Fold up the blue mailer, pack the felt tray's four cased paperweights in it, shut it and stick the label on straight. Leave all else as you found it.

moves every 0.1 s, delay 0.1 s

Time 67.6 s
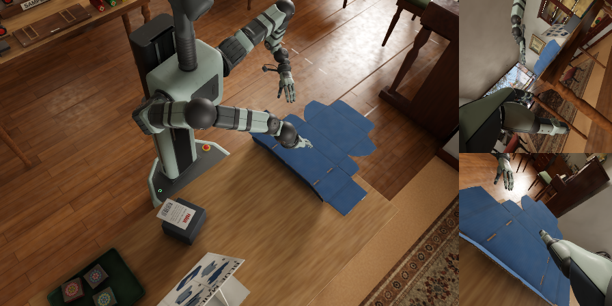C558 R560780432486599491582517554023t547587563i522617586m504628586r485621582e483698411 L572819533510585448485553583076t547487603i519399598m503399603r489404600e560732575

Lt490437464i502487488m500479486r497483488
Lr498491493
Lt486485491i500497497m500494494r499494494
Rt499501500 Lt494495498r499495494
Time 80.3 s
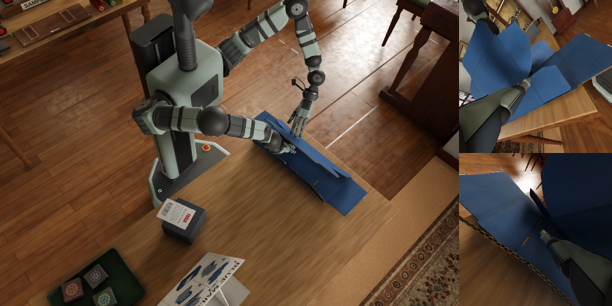C558 R551808444484598488580520557024t547587562i521618584m503630582r485622582e492708412 L578803484499600495538505592026t546413563i523378580m504371584r485378582e563699535

hold
Rm501498501 Lm503503504
Lm503503504
Lm503504505
hold
Ri500498502m500499501
hold
Rm500499500
hold
Rm501499500
Ri500498503r500502497
Ri500499501m500498501
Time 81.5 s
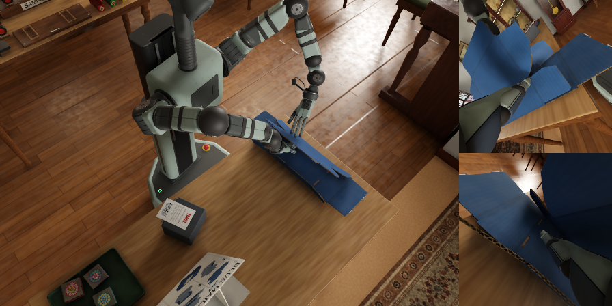C558 R551808444483598488579521557024t547587562i521618584m503629581r485622582e492708412 L578802484499600494538506592026t546413563i523378580m504371585r485378582e563699536

Ri500499501r500503496
Rm500498501
hold
hold
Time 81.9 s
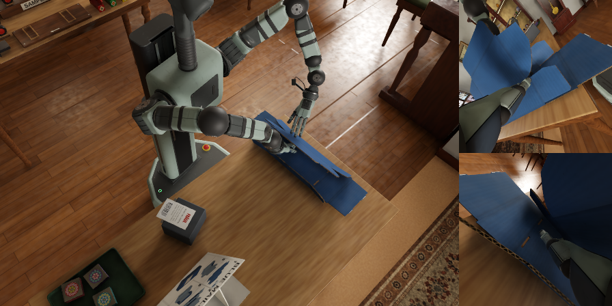C558 R551808444483598488579521557022t547587562i521618585m503627581r485624580e492708412 L578802484499600494538506592026t546413563i523378580m504371585r485378582e563699536

hold
hold
hold
Lm503504504
hold
Lm503505505
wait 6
L499500503
L501496505502500500500
L503495508501499500500
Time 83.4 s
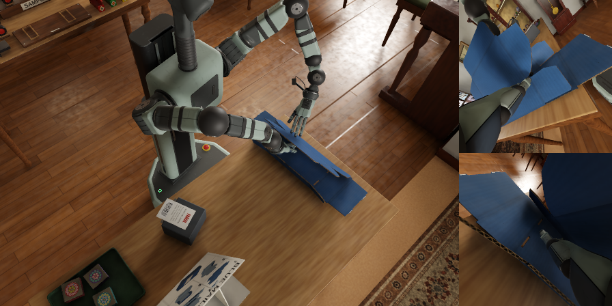C558 R551808444483598488579520557023t547587562i521618585m503627581r485624580e492708412 L579802484498600494538506592026t546413563i523378580m503372586r485378582e563698536

L505495510500498500500
L507495511498497501500
L509496511497497501500
L510498512497497501500m499500500
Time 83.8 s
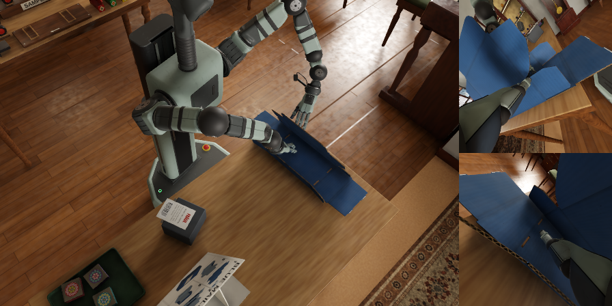C558 R551808444483598488579520557023t547587562i521618584m503627581r485624580e492708412 L581799488497600492534509593024t546413563i523378580m506375590r485378582e562698540

L509500512497497501500m499499499
L508502512496496501500i500501501m498496496
L507504512495494501500m498496496
L505508512494492501500
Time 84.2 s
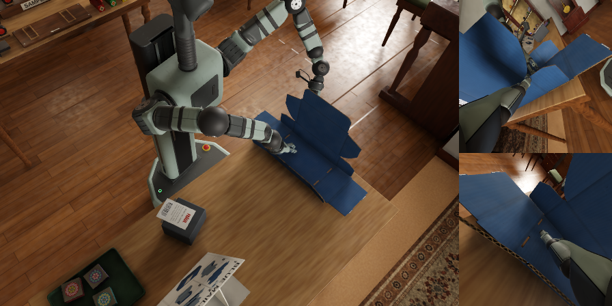C558 R551808444483598488579521557023t547587562i521618585m503627581r485624580e492708412 L586800493496599486529515595025t546413563i523379580m505373588r485378582e562701546

L504511511493492502500i500501501
L503512509492492502500
L502513508492491501500
L501513506493491501500
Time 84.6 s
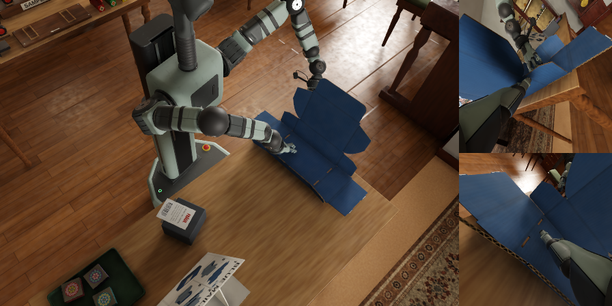C558 R551808444483598488579521557022t547587562i521618585m503627581r485624580e492708412 L588805497495597474516526595025t546413563i523380581m504371586r485378582e563708555

L500511504494493500500
L499507503496496500500
hold
hold
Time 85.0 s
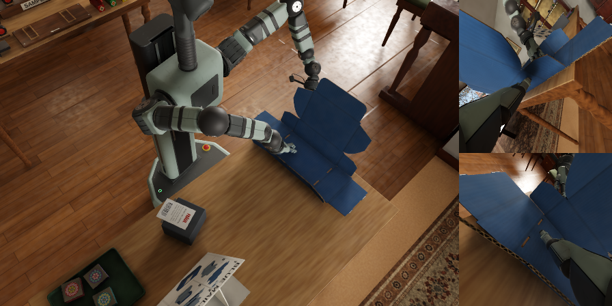C558 R551808444483598488579521557022t547587562i521618585m503627581r485624580e492708412 L588809499497594467508534594025t546413563i523380582m504371586r485378582e564715561

hold
hold
R498495498499499501500 L500495512503500499500e498490493
R498489496500499500500 L500490524506501499500e496481488
R498485495500499499500 L499486528507501499500e496478485
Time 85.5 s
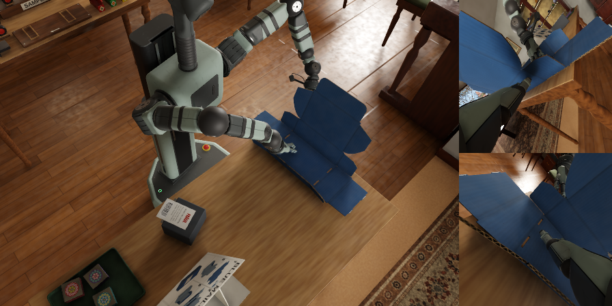C558 R551807443483598488579521558022t547587562i521617585m503626581r485624580e492708412 L589808501498595468508532594025t546413563i523380582m504371586r485378582e564714560

R498484495501499499500 L500485528507501499500e496480485
R499484495501499499500 L500485529507501500500e497483484
R499484494501499498500 L502484528507502500500
R500484494502498497500 L502483527508502499500e496486484
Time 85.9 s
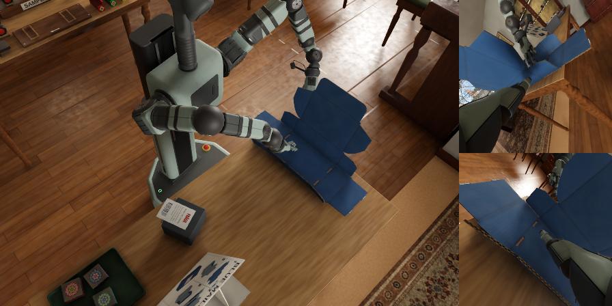C558 R551801441485598489578519559021t547587562i521616587m503626581r485624580e488704410 L589802514498598478510522597025t546413563i523380582m504371586r485378582e561704553

R499484494504498496500 L502482527508502499500
R500483493504498495500 L502480526508502499500e493487488
R500483492504498494500 L502478525509503499500e495487485
R500484492505499494500 L502477525510505498500e496488481
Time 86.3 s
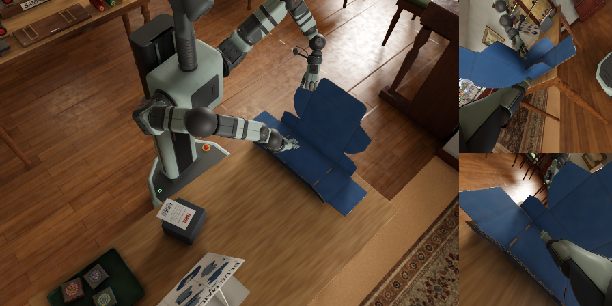C558 R552794439491599493578512562021t547587562i521616587m503626581r485624580e483702406 L591795526499599490513510599025t546413563i523380582m504371586r485378582e558697548

R501485491504499495500 L502476522511506498500
R501486491504498496500 L503477519510506498500
R501487492504498496500 L503477518509506498500
R501490494503499496500 L502481514507505499500
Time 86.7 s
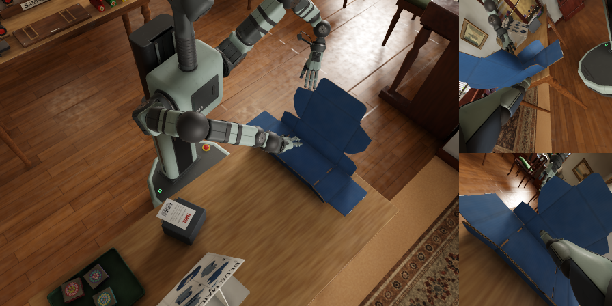C558 R553787435499600499577502564021t547587562i521616587m503626581r485624580e477701401 L592785536502600505521495598025t546413563i523380582m504371586r485378582e555692541

R500492495502500497500 L501485510506503499500
R500495497 L500491505
L499497502501501500500
hold
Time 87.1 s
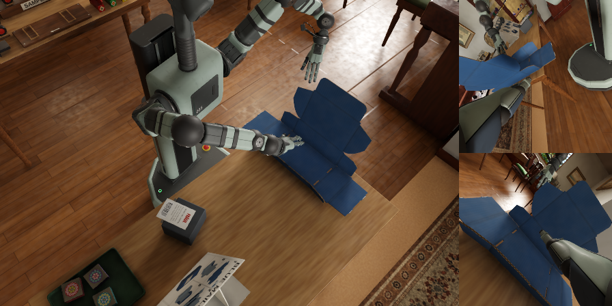C558 R554784433503600502576496565021t547587562i521616587m503626581r485624580e475701399 L593778541504599513526486596025t546413563i523380582m504371586r485378582e553689538

L499500500
hold
hold
R498500499 L498499499
L498499499
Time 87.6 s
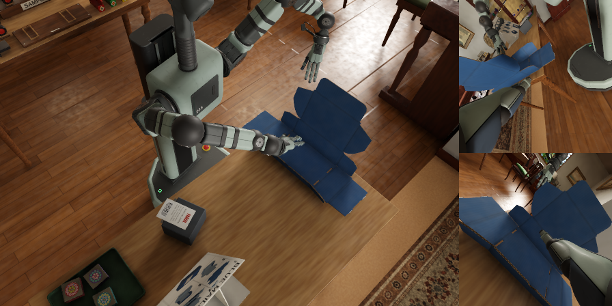C558 R554784433503600502576496565021t547587562i521616587m503626581r485624580e475701399 L594779541504599513526486595025t546413563i523380582m504371586r485378582e553689539

R498500500 L498499499
hold
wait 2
Rt503498501i500500499
Rt516484510i499494506m500495506r500499501
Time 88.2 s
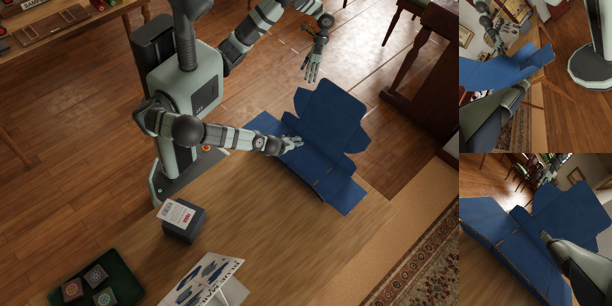C558 R554784433503600502576496565021t547587562i521616587m503626581r485624580e475701399 L593778541504599513526486595025t546413563i523380582m504371586r485378582e553689538

Rt518460525i498484512m500487512r501492509
Rt499436537i497478514m500472520r503483515
Rt463424533i498480511m500471517r504475516
Rt451439518r503479511
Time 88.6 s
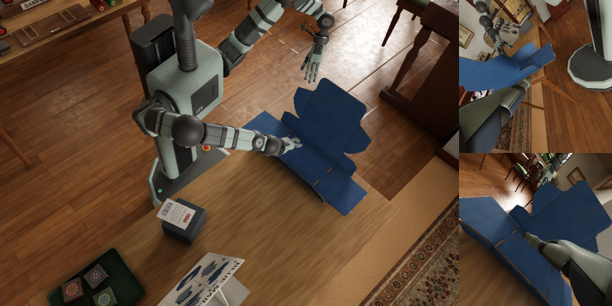C558 R554784433503600502576496565042t564552586i519601598m503613594r486614591e475701399 L593778541504599513526486595025t546413563i523380582m504371586r485378582e553689538

Rt465464503i499495502m500488504
Rt484483497m500495502r500493502
Rt492493498r500496501
hold
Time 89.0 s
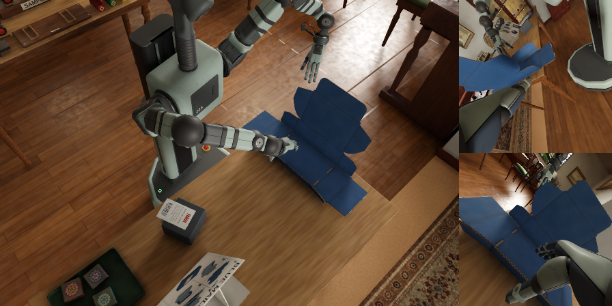C558 R554784433503600502576496565081t518493604i518590604m503590605r489593602e475701399 L593778541504599513526486595025t546413563i523380582m504371586r485378582e553689538

hold
hold
R500505500502499498500t499503501i500492502m500496500r500497500
R501512500503499496500t499507501i500490501m500493500r500493500
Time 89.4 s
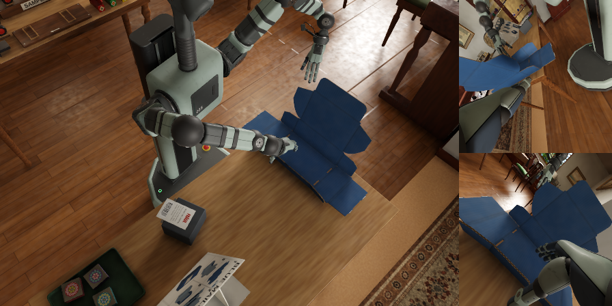C558 R554784433503600502576496565081t513489603i517590604m503590605r489590602e475701399 L593778541504599513526486595025t546413563i523380582m504371586r485378582e553689538

R503515499504499495500t500510501i500492501m500490500r500490500
R503515500504498495500t500506500i500495500m500494500r500490500
R503515501504498495500t500505500i500496500m500495500r500495500
R503515500505499495500i500498500m500499500r500497500
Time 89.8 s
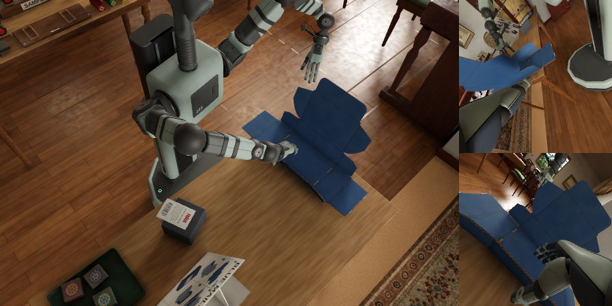C558 R555790433509599508574488566069t513499605i517579605m503581605r489580602e476707395 L593778541504599513526486595025t546413563i523380582m504371586r485378582e553689538

R503514500504499495500t500512501i500493501m500496500
R502511500503499496500t500502500i500499500m500498500
R500505500t500508500i500495500m500497500
R499501500t500496500i500503500m500499500
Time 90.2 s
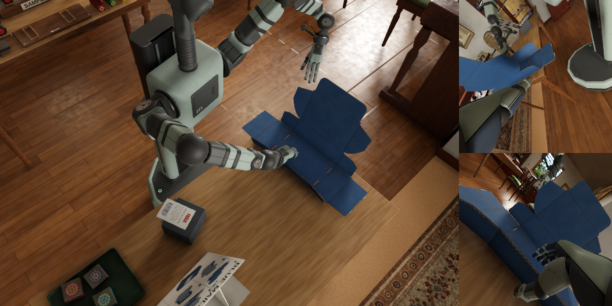C558 R557796434515598514572480566057t513506605i517574606m503577605r489577602e478714392 L593778541504599513526486595025t546413563i523380582m504371586r485378582e553689538

hold
Ri500503500
Rt500499500i500500499m500498500r500499500
Rt500502500i500497500m500495500r500495500
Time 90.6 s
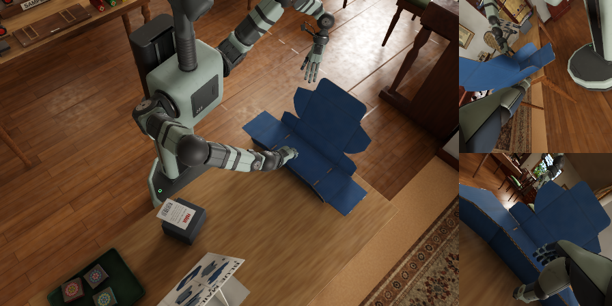C558 R557797434516598514572479566061t513503605i517576606m503576605r489577602e478715391 L593778541504599513526486595025t546413563i523380582m504371586r485378582e553689538

Ri500496500
Rt500502499i500495500m500495500r500495500
Rm500495500r500495500
Rt500503500i500496500m500495500r500495500
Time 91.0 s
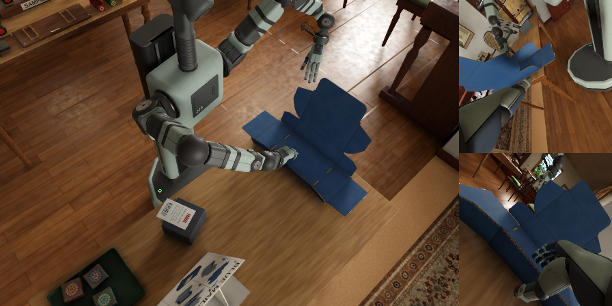C558 R557797434516598514572479566053t513505605i517571605m504571605r490571602e478715391 L593778541504599513526486595025t546413563i523380582m504371586r485378582e553689538

Rt500505500i500495500m500495500r500495500
Rt500505500i500495500m500495500r500495500
Rt500504500i500495500m500495500r500495500
Rt500505500i500495500m500495500r500495500
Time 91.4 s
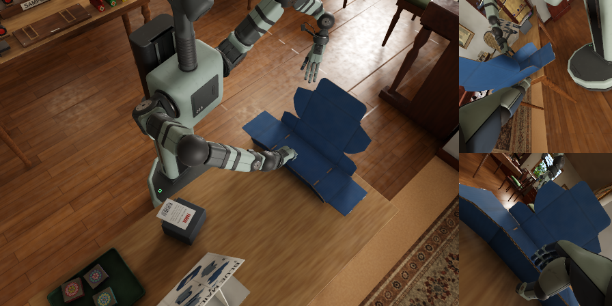C558 R557797434516598514572479566043t513510604i517566605m504564605r490565602e478715391 L593778541504599513526486595025t546413563i523380582m504371586r485378582e553689538

Rt500505500i500495500m500495500r500495500
Rt500505500i500495500m500495500r500495500
Rt500505500i500495500m500495500r500495500
Rt500505500i500495500m500495500r500495500
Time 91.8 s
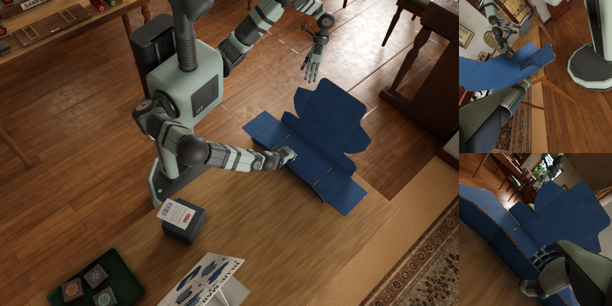C558 R557797434516598514572479566031t513515605i517560605m504558605r490559602e478715391 L593778541504599513526486595025t546413563i523380582m504371586r485378582e553689538

Rt500505500i500495500m500495500r500495500
Rt500505500i500494500m500495500r500495500
Rt500505500i500494500m500495500r500495500
Rt500505500i500494500m500494500r500495500
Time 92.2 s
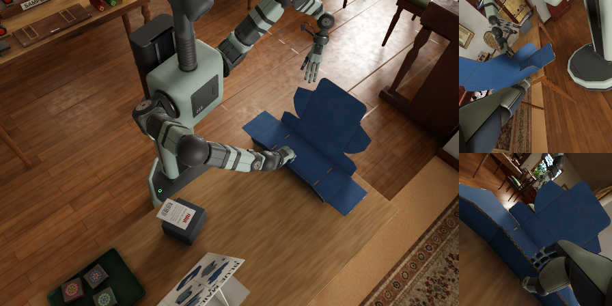C558 R557797434516598514572479566019t513521605i517553606m504552606r490553602e478715391 L593778541504599513526486595025t546413563i523380582m504371586r485378582e553689538

Rt500505500i500494500m500494500r500494500
Rt500505500i500494500m500494500r500494500
Rt500505500i500494500m500494500r500494500
Rt500506500i500495500
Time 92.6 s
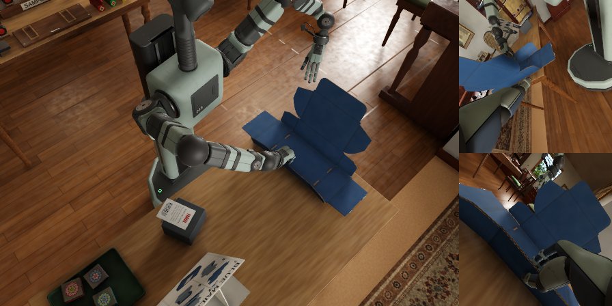C558 R557797434516598514572479566006t513527605i517546606m504545606r490546603e478715391 L593778541504599513526486595025t546413563i523380582m504371586r485378582e553689538

Rt500506499
Rt500507498i500494498m500497498r500497500
Rt502522490i499487494m500492495r500495500
Rt504534481i498479489m501488493
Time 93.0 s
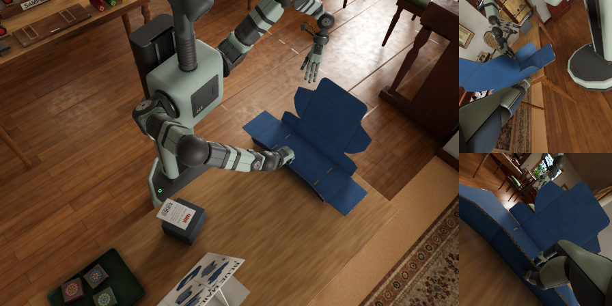C558 R557797434516598514572479566000t513530605i518542605m503542606r489542603e478715391 L593778541504599513526486595025t546413563i523380582m504371586r485378582e553689538

Rt506537477i497478487m501488493r502493496
Rt506537477i497478487m502487493r502491495
Rr502492496
Rr501494497
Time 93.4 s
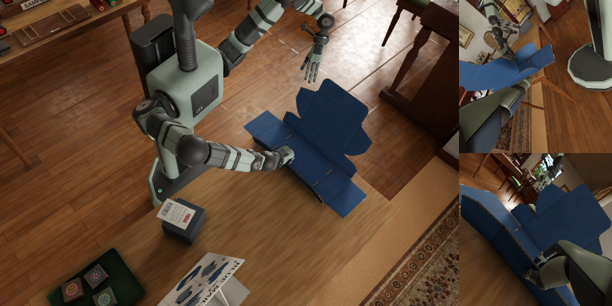C558 R557797434516598514572479567000t514531604i518541605m504540605r489539602e478715391 L593778541504599513526486595025t546413563i523380582m504371586r485378582e553689538

Rm501489493
B499502498
B498508492
B497517483
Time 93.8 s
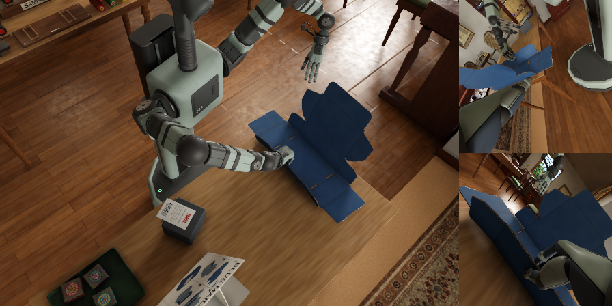C558 R557797434516598514572479566000t514531604i518541605m503539605r490538602e478715392 L594778541504599513527486595025t546413563i523380582m504371586r485378582e553689538

B495527474
B493536465
B491544457
Rt504537477i497477487 B490550451
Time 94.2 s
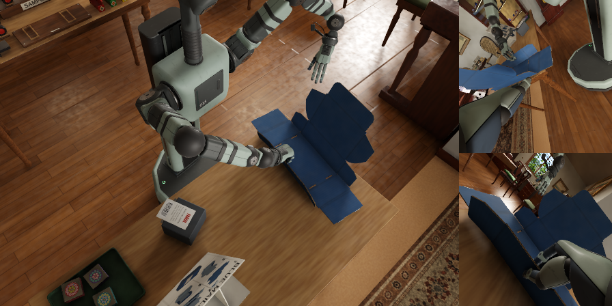C558 R558797436517598513578479560000t514531604i518541605m503539605r490538602e475715400 L604778540505599513535486593025t546413563i523380582m504371586r485378582e561689541

B490555445
B490558442
B490561440
B489562439
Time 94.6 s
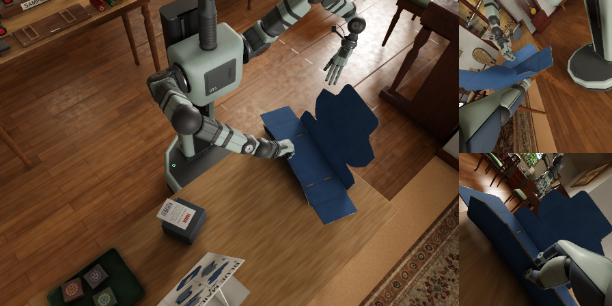C558 R559797442519598510586479546000t514531604i518540605m503539605r490538602e472715419 L622778536507599512550486585025t546413563i523380582m504371586r485378582e579689544

B489562439
B490559441
B491555446
B491549451
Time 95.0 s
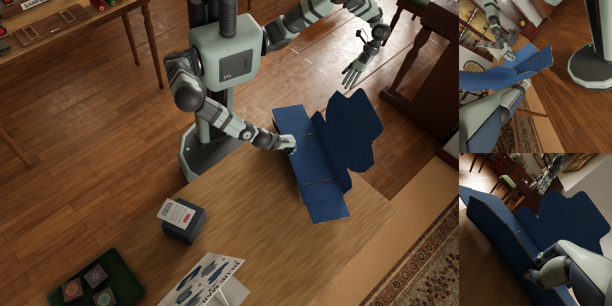C558 R562797447520598506593479530000t514531604i518540605m503539605r490538602e472715440 L641779529509599510565486575025t546413563i523380582m504371586r485378582e601689544

B492543457
B493534466
Rt503538477 B494526475
B496516484
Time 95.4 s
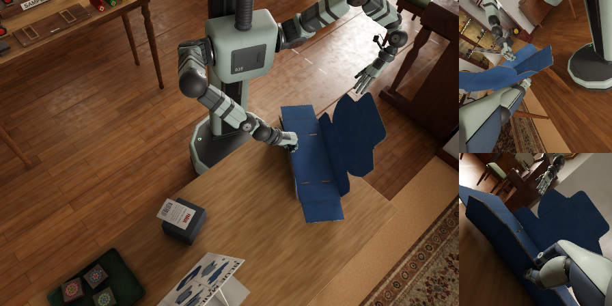C558 R565797450521598503596479518000t514531604i518540605m503539605r490538602e474715455 L653779521510599509573486567025t546413563i523380582m504371586r485378582e615689541

B499507492
hold
hold
hold
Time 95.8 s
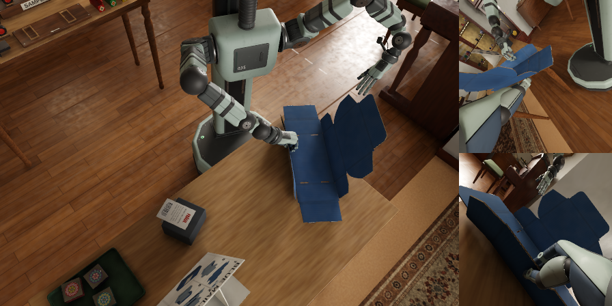C558 R565797450521598503596479516000t514531604i518540605m503539605r490538602e475715459 L654778520511599509575486565025t546413563i523380582m504371586r485378582e619689540

hold
hold
Re495508496
Re488516493
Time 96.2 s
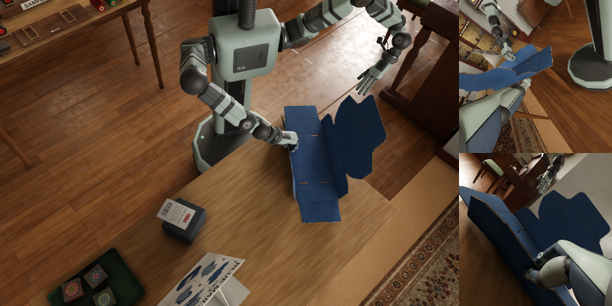C558 R565797450521598503597479516000t514531604i518540605m503539605r490538602e475715459 L654779520510599509575486565025t546413563i523380582m504371586r485378582e619689540

Re486521492
Re487522492
Re489522493
Re491523494
